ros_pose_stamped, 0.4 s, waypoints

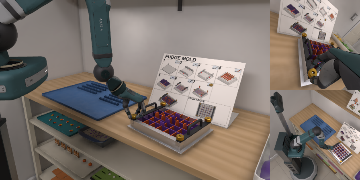R 485 127 913, -1 16 -99, 100 2 0, 14, tips 6 34 123, 27 61 125, 4 64 124. Base. Camera 437 -696 1309, 6 94 -33, 100 -7 0
pose: {position: {x: 0.4853, y: 0.1274, z: 0.9134}, orientation: {x: -0.696, y: -0.713, z: -0.057, w: 0.059}}
gripper: {position: 0.0137}
thumb: {thumb_x: 0.0062, thumb_y: 0.0336, thumb_z: 0.1227}
index: {index_x: 0.0267, index_y: 0.0608, index_z: 0.1250}
middle: {middle_x: 0.0039, middle_y: 0.0637, middle_z: 0.1244}
base: {forward: 0.0000, left: 0.0000, turn_left: 0.000}

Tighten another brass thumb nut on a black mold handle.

pose: {position: {x: 0.4861, y: 0.1275, z: 0.9134}, orientation: {x: -0.720, y: -0.685, z: -0.080, w: 0.076}}
gripper: {position: 0.0002}
thumb: {thumb_x: 0.0278, thumb_y: 0.0707, thumb_z: 0.1046}
index: {index_x: 0.0196, index_y: 0.0397, index_z: 0.1160}
middle: {middle_x: 0.0049, middle_y: 0.0450, middle_z: 0.1155}
base: {forward: 0.0000, left: 0.0000, turn_left: 0.001}
